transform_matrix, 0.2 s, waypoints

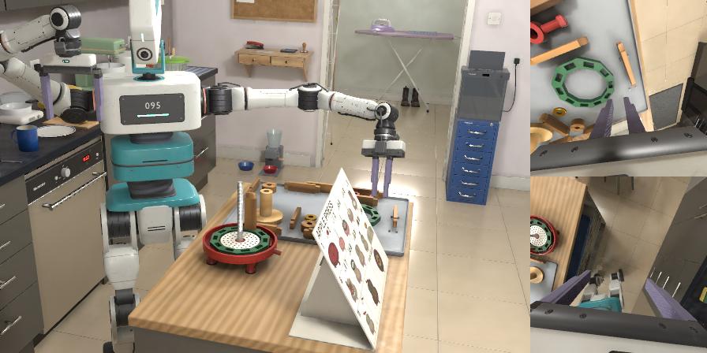R 360 -230 1260, 0 0 -100, -34 -94 0, 128. L 466 663 988, 40 -20 -89, 66 74 13, 25. Base. Camera 1996 -168 1679, -90 27 -35, 28 96 2
right matrix: 0.939 -0.343 0.001 0.360 -0.343 -0.939 0.000 -0.230 0.001 0.000 -1.000 1.260; gripper: 0.128
left matrix: -0.631 0.662 0.403 0.466 0.644 0.738 -0.203 0.663 -0.432 0.132 -0.892 0.988; gripper: 0.025
base: 0.000 0.000 0.000

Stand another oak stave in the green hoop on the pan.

right matrix: 0.943 -0.333 -0.001 0.360 -0.333 -0.943 -0.004 -0.231 0.000 0.004 -1.000 1.260
left matrix: -0.679 0.564 0.470 0.417 0.571 0.808 -0.146 0.743 -0.462 0.169 -0.871 0.955
